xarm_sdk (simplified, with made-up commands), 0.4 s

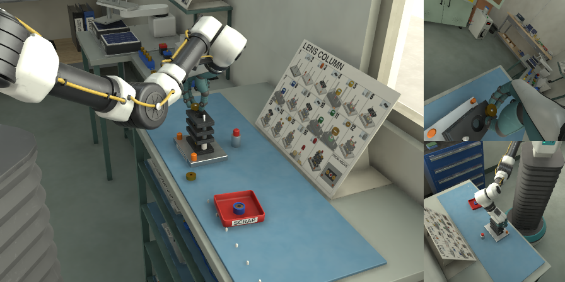R 590 -300 1010, 1 0 -100, 45 89 0, 23, tips 15 27 124, 24 66 126, 6 65 125, -10 40 66, -21 39 59. Base. Camera -526 -709 1593, 82 27 -51, 31 -95 1
arm.set_servo_cartesian([589.8, -300.0, 1010.0, 179.9, 0.3, 153.0])
arm.set_gripper_position(206)
arm.move_thumb(14.7, 26.8, 124.3)
arm.move_index(23.6, 65.6, 125.6)
arm.move_middle(5.9, 64.6, 125.1)
arm.move_ring(-10.1, 39.9, 65.9)
arm.move_little(-21.5, 38.7, 59.4)
base.move(0.0, 0.0, 0.0)

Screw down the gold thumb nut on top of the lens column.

arm.set_servo_cartesian([589.9, -299.5, 1010.9, 179.7, 0.1, 170.4])
arm.set_gripper_position(56)
arm.move_thumb(15.6, 33.9, 123.3)
arm.move_index(22.8, 60.8, 125.0)
arm.move_middle(5.8, 60.9, 124.4)
arm.move_ring(-10.1, 40.9, 64.9)
arm.move_little(-21.5, 39.7, 58.4)
base.move(0.0, -0.1, 0.0)
